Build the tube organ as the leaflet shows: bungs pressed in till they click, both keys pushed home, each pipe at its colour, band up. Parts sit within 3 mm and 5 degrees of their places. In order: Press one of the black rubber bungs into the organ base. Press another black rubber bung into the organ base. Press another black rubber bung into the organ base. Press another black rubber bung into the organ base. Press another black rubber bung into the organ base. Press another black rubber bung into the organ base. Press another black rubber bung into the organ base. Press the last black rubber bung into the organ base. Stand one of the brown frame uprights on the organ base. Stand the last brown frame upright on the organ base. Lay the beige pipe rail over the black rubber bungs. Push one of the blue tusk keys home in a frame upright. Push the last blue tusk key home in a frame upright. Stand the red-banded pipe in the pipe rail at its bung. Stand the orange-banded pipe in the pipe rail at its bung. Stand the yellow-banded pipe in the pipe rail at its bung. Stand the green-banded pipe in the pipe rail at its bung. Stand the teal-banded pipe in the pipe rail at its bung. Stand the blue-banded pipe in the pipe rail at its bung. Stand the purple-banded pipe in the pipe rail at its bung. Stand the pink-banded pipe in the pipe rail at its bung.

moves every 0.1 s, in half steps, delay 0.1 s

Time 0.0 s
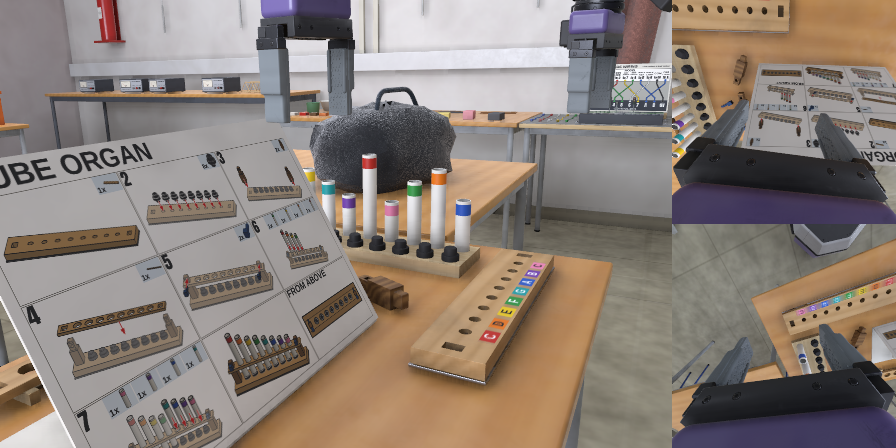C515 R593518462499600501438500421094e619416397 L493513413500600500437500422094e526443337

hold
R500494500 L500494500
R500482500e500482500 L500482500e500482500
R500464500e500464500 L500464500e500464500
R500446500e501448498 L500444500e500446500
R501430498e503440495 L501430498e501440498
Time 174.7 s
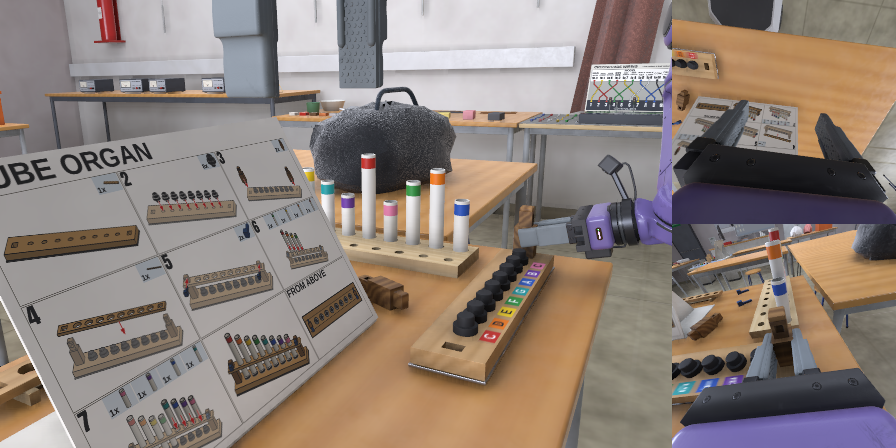C515 R574567472416526547548499588025e645486490 L498503335500600500445500417094e520479261

R501506503
R501504503499502497500
R498504503499496497500
R499506504499494497500
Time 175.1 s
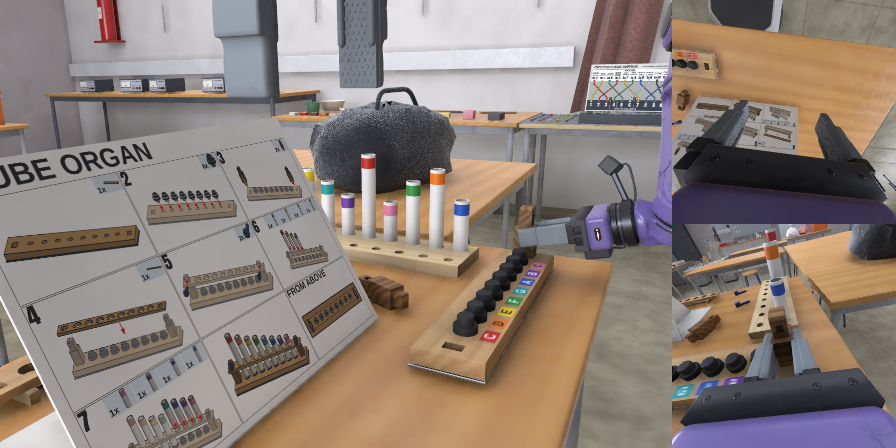C515 R574567472417526549551499586025e644487490 L498503335500600500445500417094e520479260

R501506503499498497500
R501506503500504500500
R501504503499508497500
R501504503498504499500
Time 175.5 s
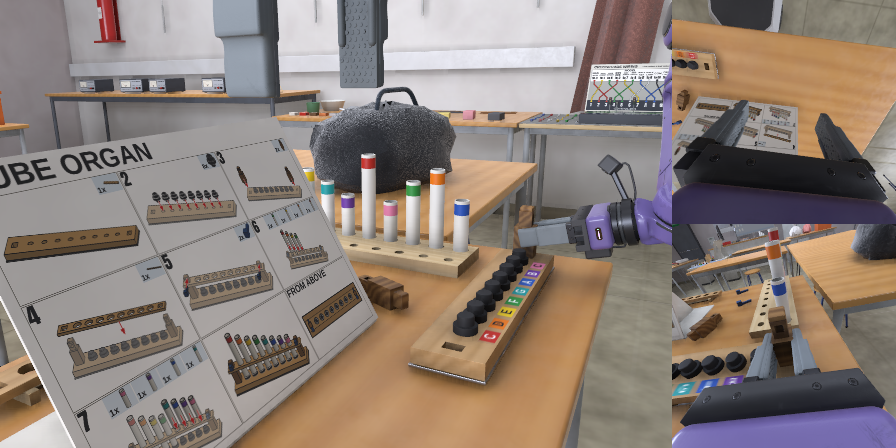C515 R574567472416526548549499587025e644486490 L498503335500600500445500417094e520479260

R501506503499498497500
R499506502498494499500
hold
R499504502499502497500
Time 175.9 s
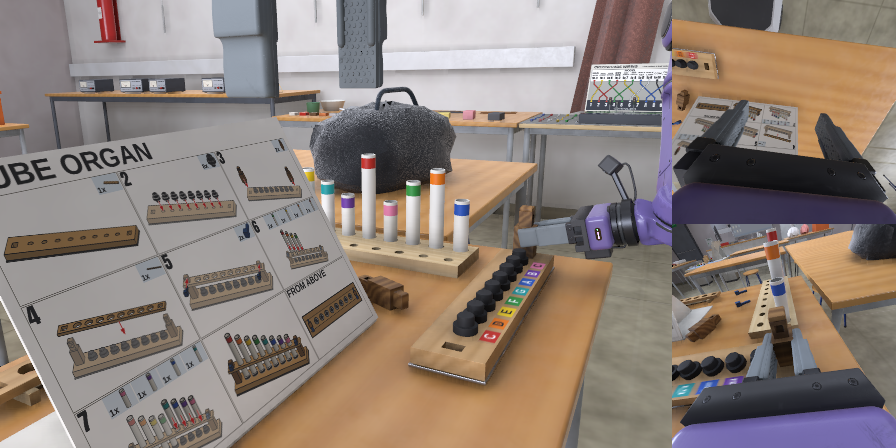C515 R574567472416526548550499587025e644487490 L498503335500600500445500417094e520479260

R499504502499506497500
R497506501
R496506502498500499500
R496506502498494499500
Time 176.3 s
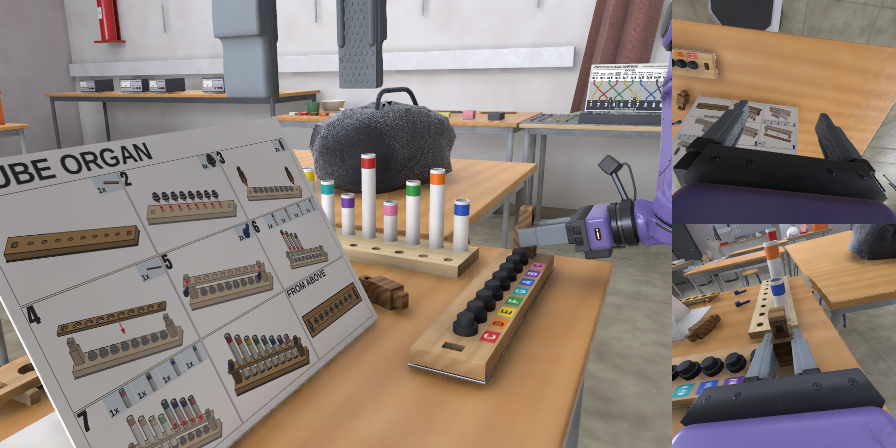C515 R574567472417526549551499586025e644487490 L498503335500600500445500417094e520479260

R498504503
R497504505499500497500
R498506506499506497500
hold
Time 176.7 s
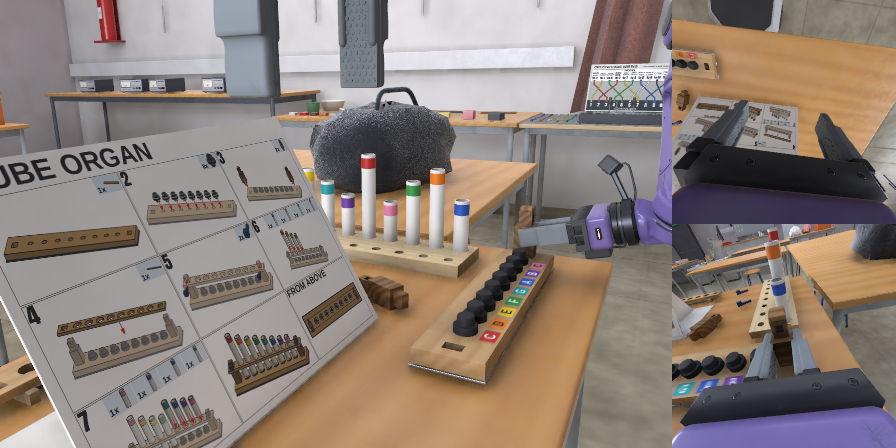C515 R574567472416526547549499587025e644486490 L498503335500600500445500417094e520479261

R499504504500500500500
R499504504500494500500
hold
R499506504499500497500
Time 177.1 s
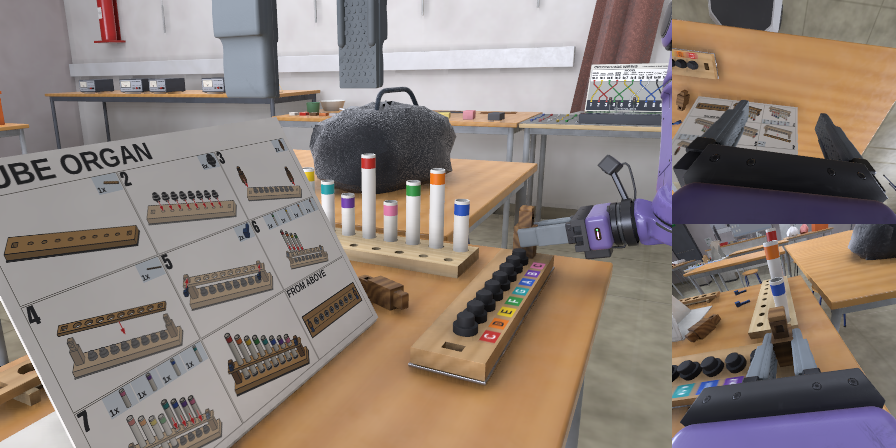C515 R574567472416526548550499587025e644487490 L498503335500600500445500417094e520479260

R501506503499506497500
hold
R502504501
R500506500499496497500
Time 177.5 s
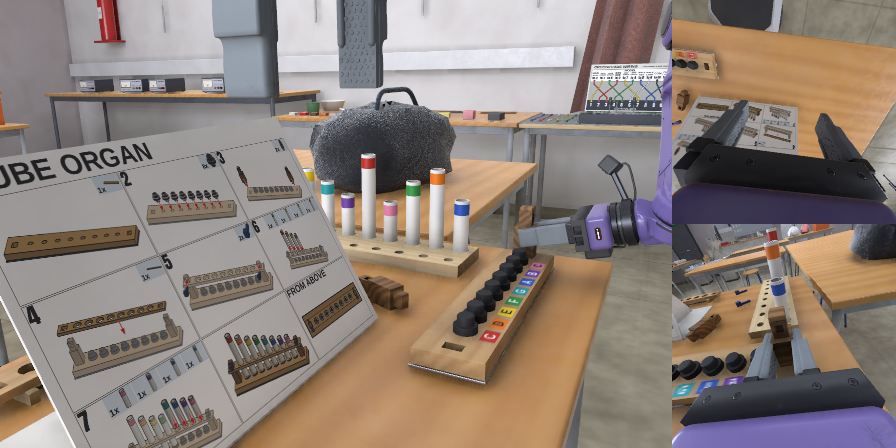C515 R574567472417526549550499586025e644487490 L498503335500600500445500417094e520479260

R497506501499494497500
R498506499499496497500
R498504499498504499500
R497504501498506499500
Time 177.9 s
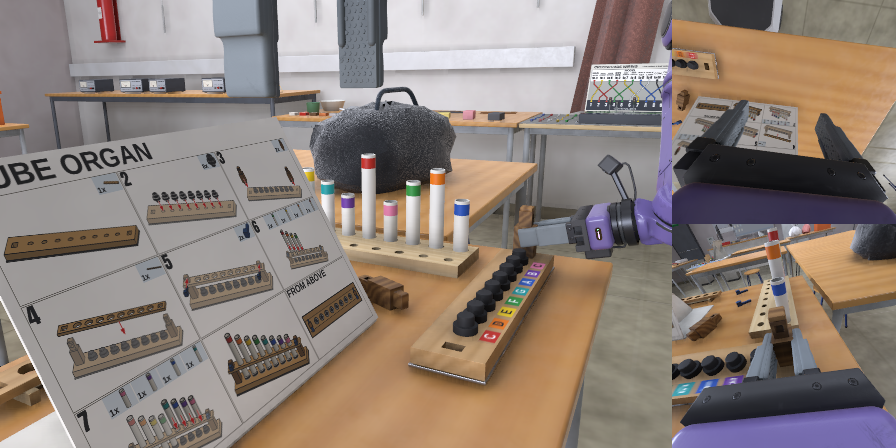C515 R574567472416526548549499587025e644486490 L498503335500600500445500417094e520479261

R497506501498504499500
R494506501498496499500
R494504501499492497500
R494504501499494497500
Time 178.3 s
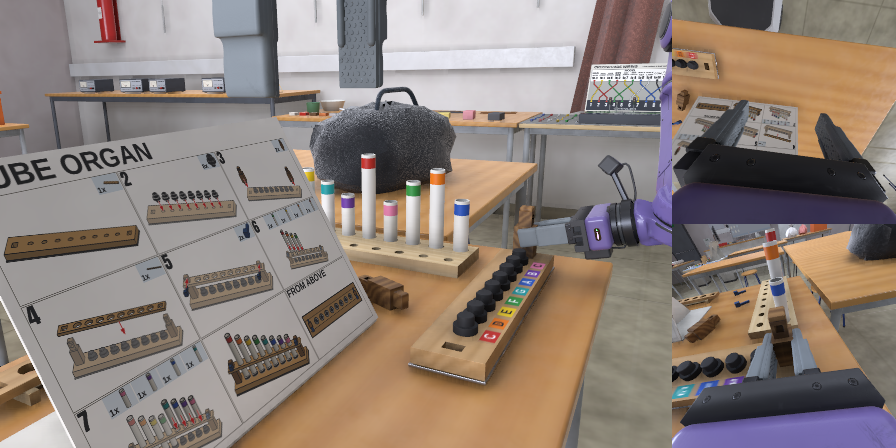C515 R574567472417526549551499586025e643487490 L498503335500600500445500417094e520479261

R495504504499502497500
R495506507498506499500
hold
R495504507500500500500
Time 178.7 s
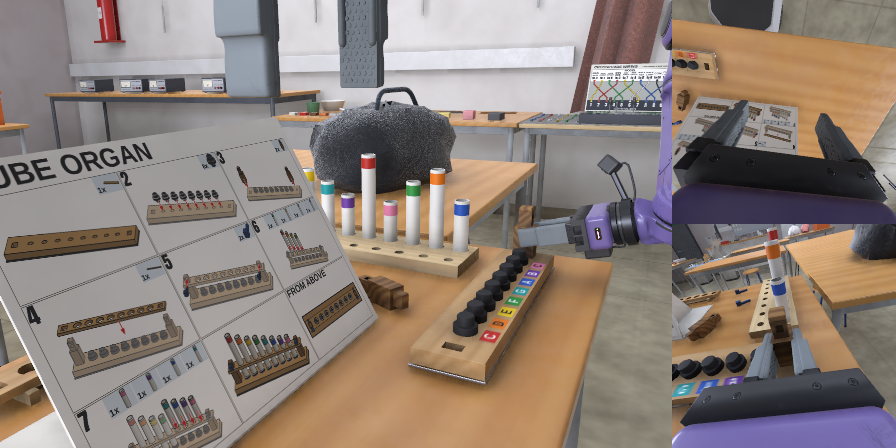C515 R574567472417527549550499587025e644487490 L498503335500600500445500417094e520479261

R497504505500494500500
R497504508
R499504509500500500500
R499504509501506498500
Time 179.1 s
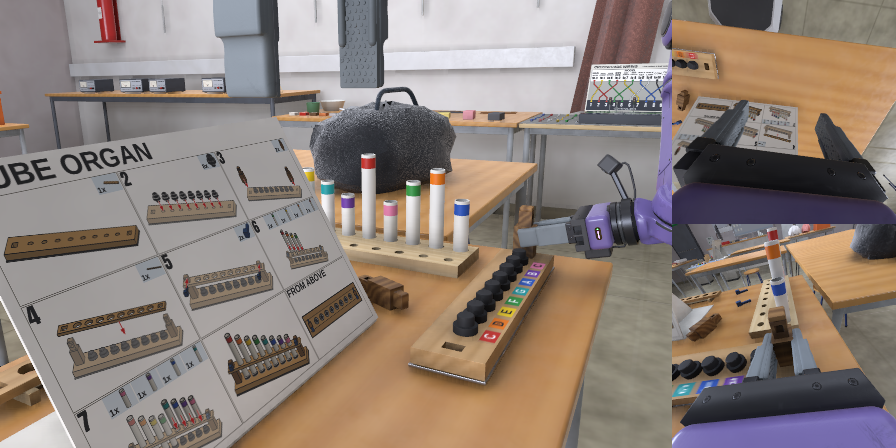C515 R574567472416526547549499587025e644486490 L498503335500600500445500417094e520479260

R499504509501508498500
R500506507501504498500
R501506506500496500500
hold
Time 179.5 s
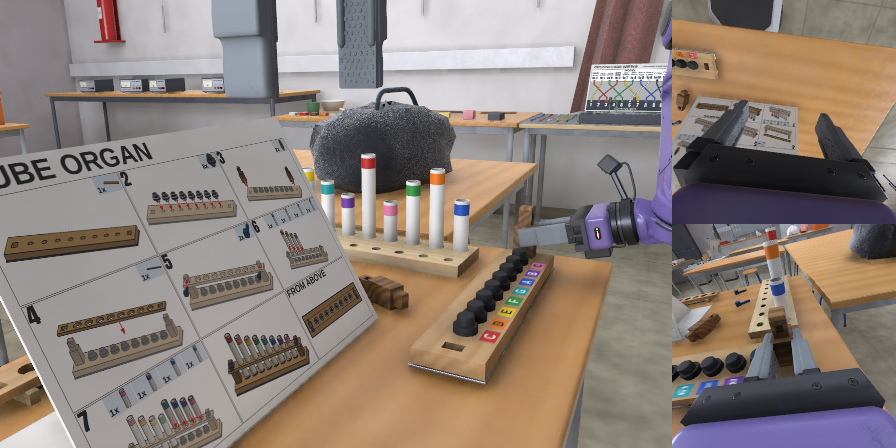C515 R574567472417527549550499586025e644486490 L498503335500600501445500417094e520479260

R502504504501498498500
R502504504499506497500
R502506504
R501506503499504497500
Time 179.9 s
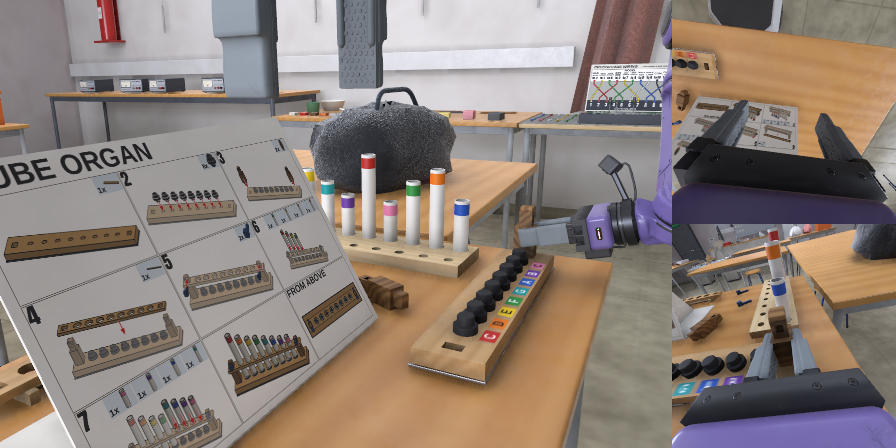C515 R574567472416526548549499587025e644486490 L498503335500600500445500417094e520479260

R502506501501498498500
R501506498501494498500
R500506500499496497500
R499506502499502497500
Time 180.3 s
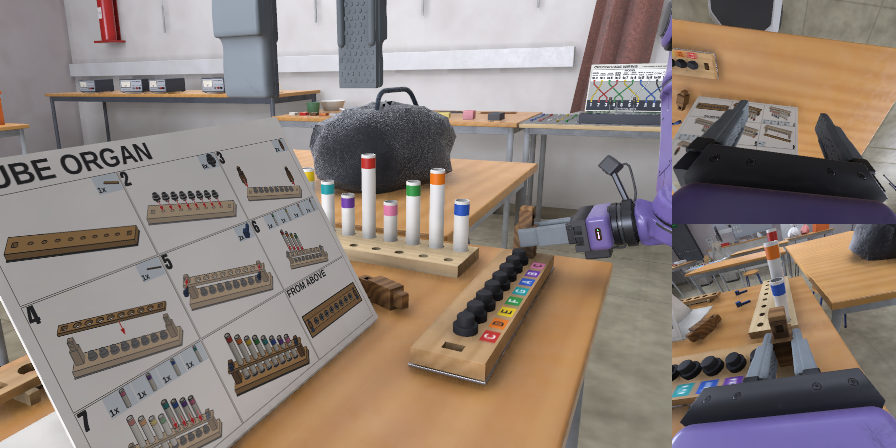C515 R574567472416526548550499587025e643487490 L498503335500600500445500417094e520479261

R499506502499506497500
hold
R499504502499500497500
R499506502497494498500
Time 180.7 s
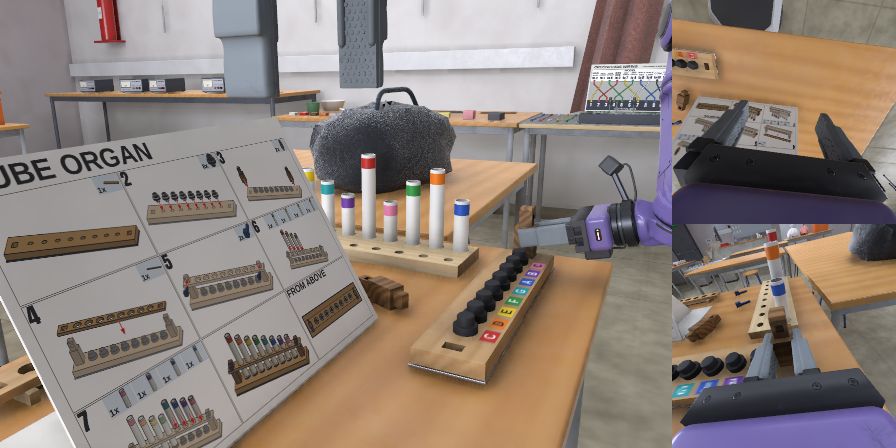C515 R574567472417526549551499586025e643487490 L498503335500600500445500417094e520479261

hold
R501504503499500497500
R501506503499506497500
R499506502
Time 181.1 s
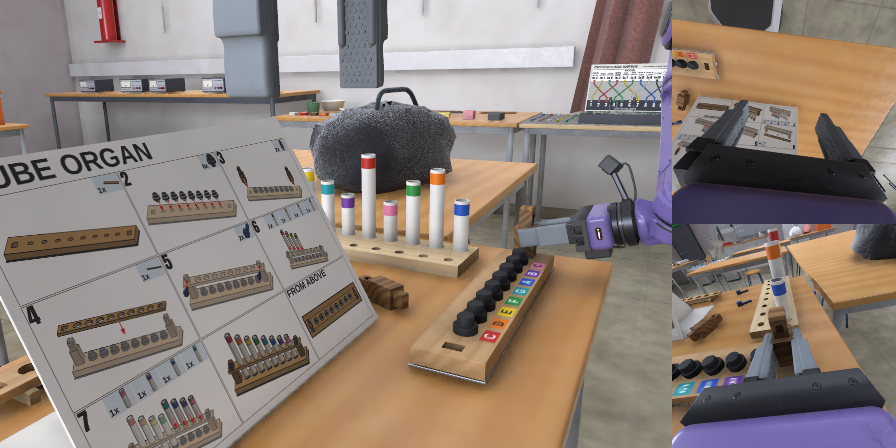C515 R574567472416526547549499587025e644486491 L498503335500600500445500417094e520479261

R499506502498502499500
R499504502498494499500
hold
R501506503499498497500
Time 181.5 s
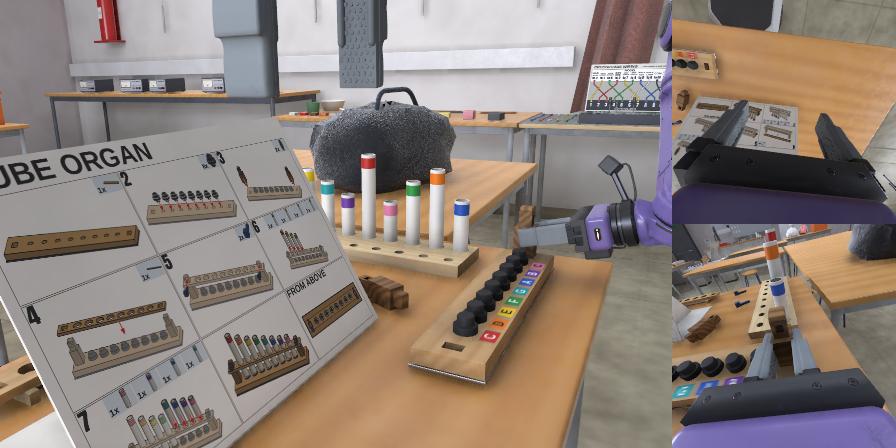C515 R574567472417526549550499586025e643487490 L498503335500600500445500417094e520479260

R501506503499506497500
R499506502
R499504502499504497500
R500504500499496497500
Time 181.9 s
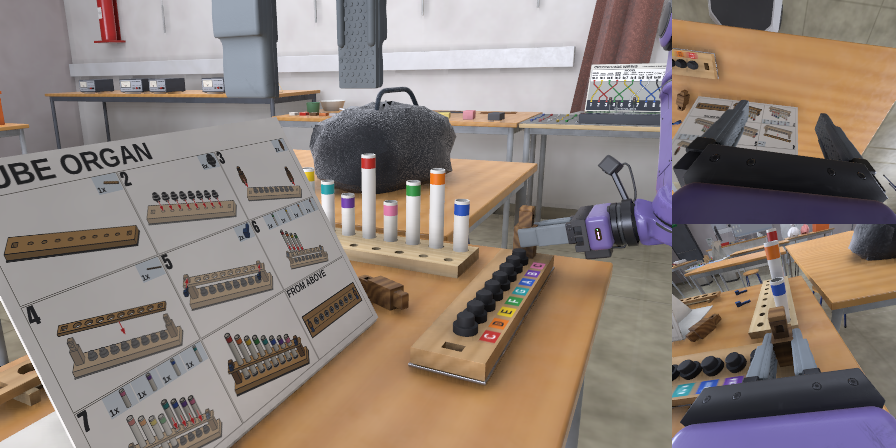C515 R574567472417526549550499586025e643487490 L498503335500600500445500417094e520479260

R499506502498494499500
R499506502498496499500
R499506502498502499500
R497504501499506497500
